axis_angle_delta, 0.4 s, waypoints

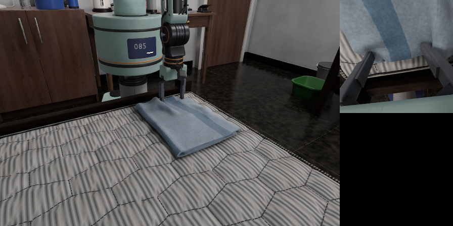R 479 -32 571, 1 -2 -100, 0 -100 2, 78. Camera 1078 -413 914, -74 46 -50, 52 86 2

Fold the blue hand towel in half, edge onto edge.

position: 0.2 2.0 -0.2; rotation: -0.50 0.85 0.17 0.4; gripper: 8.0
